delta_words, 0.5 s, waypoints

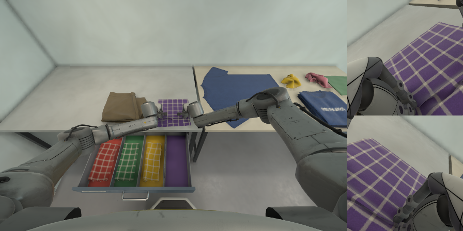R 80 733 570, -5 100 1, -10 -2 100, 0, tips 17 39 135, 27 52 135, 7 59 136, -11 51 132. L -94 733 569, 7 100 1, -8 2 -100, 0, tips 17 -43 135, 26 -51 135, 7 -55 136, -11 -52 131. Base. Head 0 52. Camera 1552, 0 79 62, 100 0 0

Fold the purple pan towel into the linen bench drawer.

R up 31 away 1 tipaway 0t502521493i495489495m499491496r500501500 L left 2 up 32 tipaway 0t502480492i496509496m499507497r500499500 B500500500
